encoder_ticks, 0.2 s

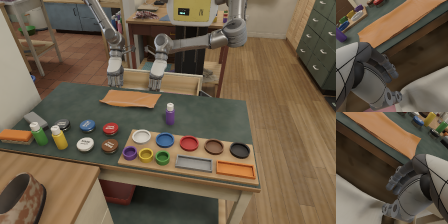R joints 89 72 -119 109 -143 33 -84, 581 -330 766, 1 7 -100, 100 -2 0, 28, tips 15 29 134, 25 73 135, 6 73 135, -11 74 131. L joints 73 15 -92 99 32 -80 110, 586 -146 770, 0 -8 -100, -100 2 -1, 27, tips 15 -29 134, 25 -72 135, 6 -72 135, -12 -72 131. Torso joints 651. Base. Camera 1506 62 1376, -77 -11 -63, -15 99 0
3060,2868,699,3289,419,2423,1087,28,15,29,134,25,73,135,6,73,135,-11,74,131,2881,2221,1003,3170,2408,1136,3299,27,15,-29,134,25,-72,135,6,-72,135,-12,-72,131,651,0,0,2048

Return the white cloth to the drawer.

3146,2894,650,3311,496,2410,1037,28,15,29,134,25,73,135,6,74,136,-11,74,131,2917,2238,1033,3211,2450,1103,3292,29,15,-29,134,25,-73,135,6,-73,135,-12,-73,131,650,0,0,2048
